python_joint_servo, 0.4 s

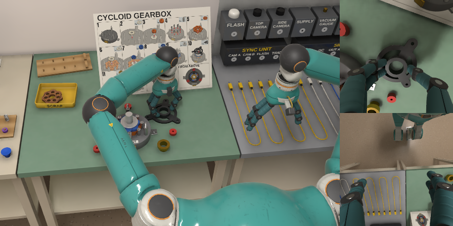R joints 139 66 -47 117 131 -115 7, 346 -136 205, 0 0 -100, 0 100 0, 126, tips 0 -75 146, 12 74 147, -12 74 147. L joints 132 58 -85 81 -76 92 -23, 602 148 23, 0 1 -100, 28 -96 -1, 43, tips 0 32 146, 12 -28 147, -12 -29 147. Torso joints 279. Base. Camera -420 301 1081, 68 -12 -72, -13 -99 4
right.servo_j([2.424, 1.159, -0.824, 2.040, 2.286, -2.013, 0.115])
right.gripper.move(0.126)
right.move_thumb(0.000, -0.075, 0.146)
right.move_index(0.012, 0.074, 0.147)
right.move_middle(-0.012, 0.074, 0.147)
left.servo_j([2.308, 1.011, -1.483, 1.405, -1.326, 1.597, -0.395])
left.gripper.move(0.043)
left.move_thumb(0.000, 0.032, 0.146)
left.move_index(0.012, -0.028, 0.147)
left.move_middle(-0.012, -0.029, 0.147)
torso.move(0.279)
base.move(0.000, 0.000, 0.000)

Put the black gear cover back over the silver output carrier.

left.servo_j([2.395, 0.998, -1.443, 1.325, -1.285, 1.714, -0.426])
left.gripper.move(0.024)
left.move_thumb(0.000, 0.002, 0.135)
left.move_index(0.012, -0.008, 0.140)
left.move_middle(-0.012, -0.007, 0.140)
